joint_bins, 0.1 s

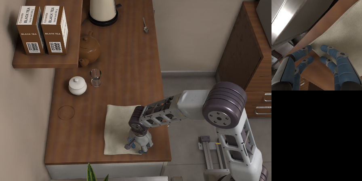R joints 29 22 122 -5 37 17, 679 -230 906, -4 -4 -100, 75 -66 0, 22, tips 19 -20 148, 18 18 148, -18 17 147, -18 -17 147. Torso joints 378. Camera 781 403 2211, -6 -58 -81, -100 5 4

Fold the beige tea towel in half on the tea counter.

128 124 128 128 132 128 40 128 129 127 128 128 128 128 128 128 128 128 128 128
